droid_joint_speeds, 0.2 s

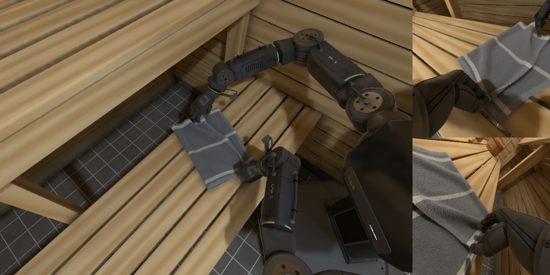R joints 47 83 -62 95 98 -42 -35, 483 -438 49, 3 -11 -99, 80 60 -4, 32, tips 13 17 105, 18 62 106, 4 62 105, -11 62 103, -23 64 92. L joints 75 -9 -103 100 46 -81 142, 336 -214 29, -19 -46 -87, -92 -24 32, 0, tips 12 -31 105, 17 -37 103, 3 -42 105, -11 -38 103, -23 -40 92. Torso joints 347. Camera 520 92 756, -5 -52 -85, -100 8 1

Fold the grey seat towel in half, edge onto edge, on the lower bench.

[-0.12, 0.02, -0.04, -0.08, 0.16, 0.21, -0.16, 0.61, 0.000, 0.000, 0.000, -0.006, -0.001, 0.000, 0.000, 0.000, 0.000, 0.000, 0.000, 0.000, 0.000, 0.000, 0.000, 0.00, 0.00, 0.00, 0.00, 0.00, 0.00, 0.00, 1.00, 0.000, 0.000, 0.000, 0.000, 0.000, 0.000, 0.000, 0.000, 0.000, 0.000, 0.000, 0.000, 0.000, 0.000, 0.000, 0.000]
